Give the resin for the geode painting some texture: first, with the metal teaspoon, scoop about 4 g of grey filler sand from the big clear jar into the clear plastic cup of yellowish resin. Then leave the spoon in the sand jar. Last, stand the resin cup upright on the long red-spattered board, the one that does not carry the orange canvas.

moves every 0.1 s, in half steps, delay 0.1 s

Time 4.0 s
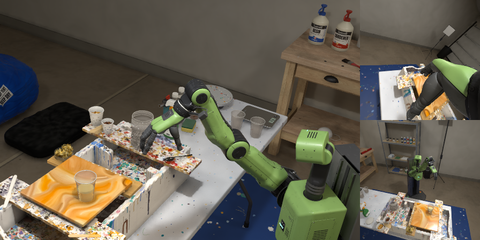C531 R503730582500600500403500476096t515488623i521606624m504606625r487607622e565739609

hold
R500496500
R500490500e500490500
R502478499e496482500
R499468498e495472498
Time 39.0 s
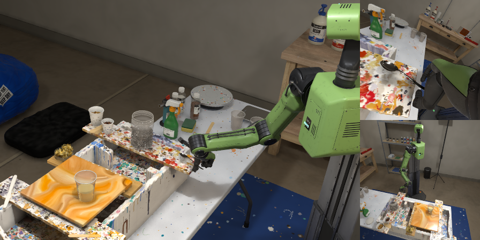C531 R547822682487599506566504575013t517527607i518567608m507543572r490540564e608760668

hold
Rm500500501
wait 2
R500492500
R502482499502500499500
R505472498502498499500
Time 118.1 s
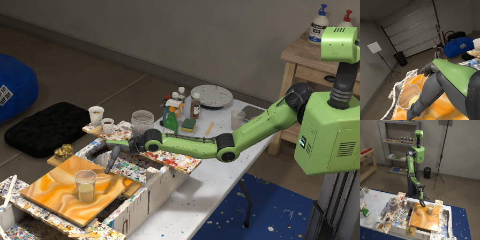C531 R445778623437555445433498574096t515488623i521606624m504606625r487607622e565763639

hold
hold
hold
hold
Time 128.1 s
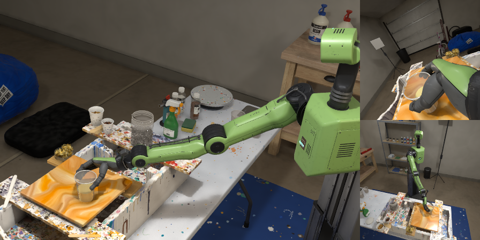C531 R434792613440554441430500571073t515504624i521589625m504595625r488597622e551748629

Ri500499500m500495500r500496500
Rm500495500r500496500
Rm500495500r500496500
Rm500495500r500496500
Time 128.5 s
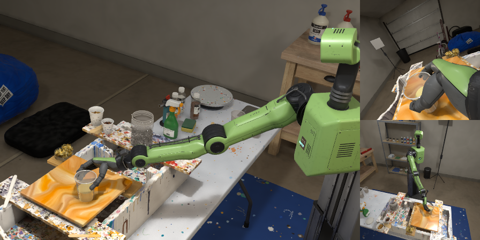C531 R434792613440554441430500571070t515504624i521588625m504589625r488592622e551748629

Rt500503500i500498500m500499500r500493500
Rt500508500i500496500r500492500
Rt501513500i500493500m500498500
Rt501513500m500497500
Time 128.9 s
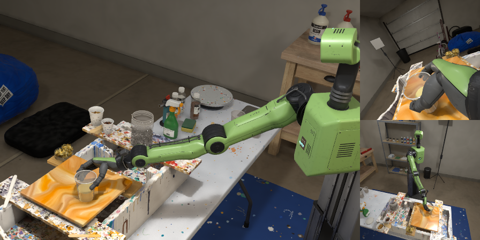C531 R434792613440554441430500571068t515505624i521587625m504588625r488585622e551748629

Rt501513500i500492500m500495500
Rt500513500i500491500
hold
hold
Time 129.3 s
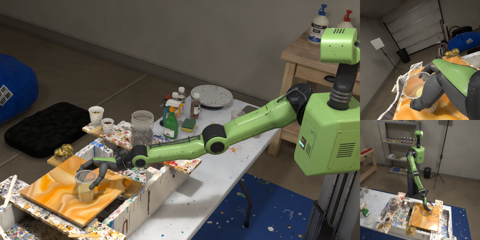C531 R434792613440554441430500571065t515507624i521586625m504587625r488583622e551748629

hold
hold
hold
hold
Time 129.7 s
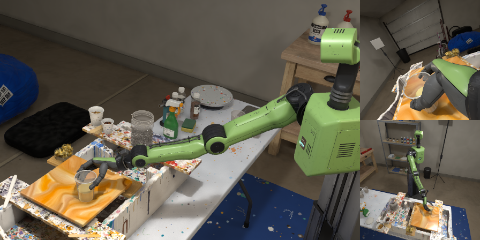C531 R434792613440554441430500571064t515507624i521585625m504586625r488583622e551748629

hold
hold
hold
hold
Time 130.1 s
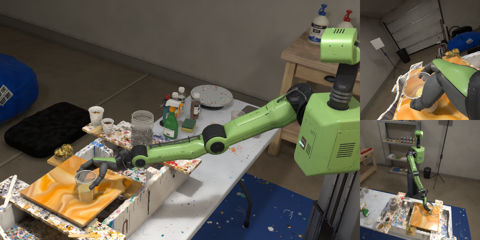C531 R434792613440554441430500571064t515507624i521585625m504586625r488583622e551748629

hold
hold
hold
hold
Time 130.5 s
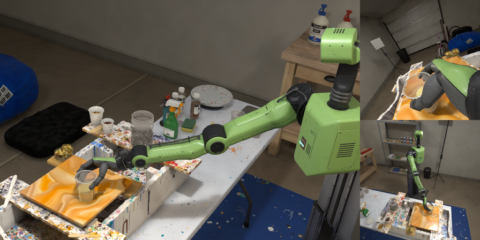C531 R434792613440554441430500571064t515507624i521585625m504586625r488583622e551748629

hold
hold
hold
hold
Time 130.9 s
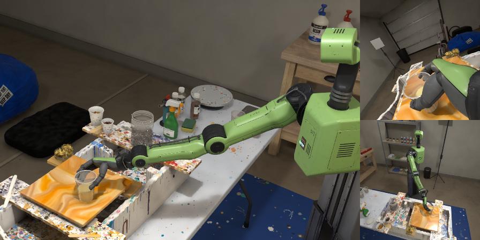C531 R434792613440554441430500571064t515507624i521585625m504586625r488583622e551748629

hold
hold
hold
hold
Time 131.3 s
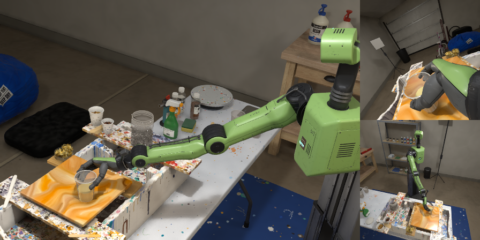C531 R434792613440554441430500571064t515507624i521585625m504586625r488583622e551748629

hold
hold
hold
hold
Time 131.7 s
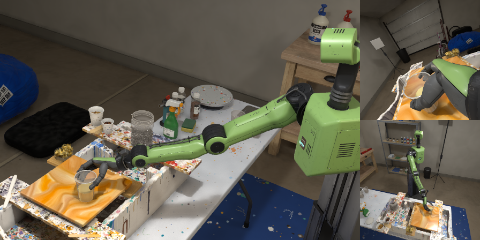C531 R434792613440554441430500571064t515507624i521585625m504586625r488583622e551748629

hold
hold
hold
hold
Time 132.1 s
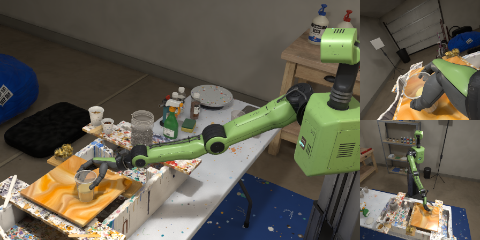C531 R434792613440554441430500571064t515507624i521585625m504586625r488583622e551748629

hold
hold
hold
R502490499
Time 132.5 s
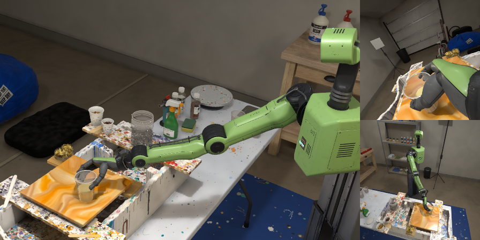C531 R434792613440554441430500571064t515507624i521585625m504586625r488583622e551748629

R503478501
R510470507500502500500
R520470515
R532476527500504500500
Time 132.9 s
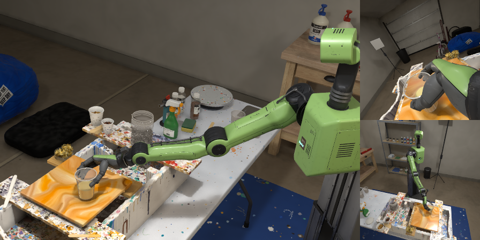C531 R435788614440554441430500571064t514507624i521585625m504586625r488583622e554752631

R542480538500506500500
R550486552500508500500
R556488560498510501500
R558492570498512501500
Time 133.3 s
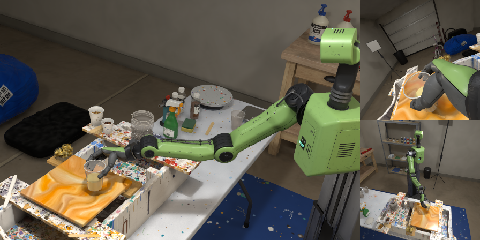C531 R443784622438555444433500575064t514507624i521585625m504586625r488583622e564763638

R557494573500512500500t502512500i499493500m500496499r500498500
R556496575500512500500
R555498576500512500500
R555500576500512500500
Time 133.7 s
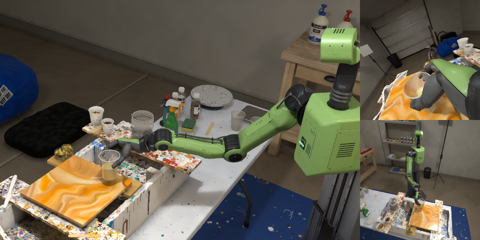C531 R455783638433555450441500580064t515507624i521586625m504586625r488583622e575771651

R556500575501512502500
R558500575501512502500
R560500574501512502500
R562500573501510502500
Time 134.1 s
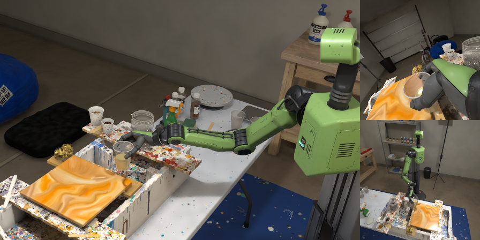C531 R468783657428554457449500586064t515507624i521586625m504586625r487583622e589771671

R563500570501508502500
R564500568502502504500
R562500564502496505500
R558500555502490504500
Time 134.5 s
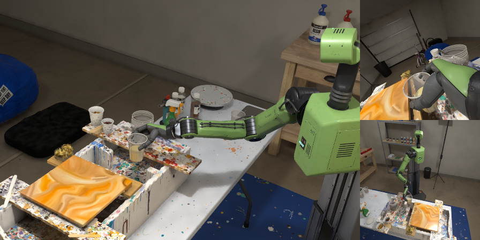C531 R480783670425553461453498588064t515507624i521586625m504586625r487583622e599766685

R550498543501482502500t500512500
R539500528501476502500
R530500517500474500500
R523500512499474498500
